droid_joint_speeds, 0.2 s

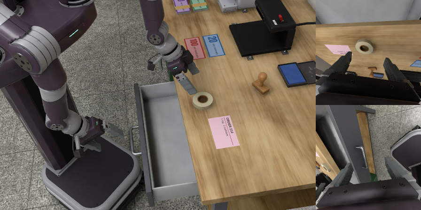R joints -10 50 60 86 145 45 83, 339 -51 812, 28 45 -84, -60 -61 -53, 94. L joints 6 34 51 89 20 -24 4, 473 265 905, 46 19 -87, -49 87 -7, 94. Torso joints 831. Camera 964 -440 1771, -46 48 -75, 79 61 -9

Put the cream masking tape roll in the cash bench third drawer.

[0.00, 0.00, 0.00, 0.00, 0.00, 0.00, 0.00, 0.00, -0.18, 0.21, -0.09, -0.07, 0.31, -0.13, -0.48, 0.00, 0.000]
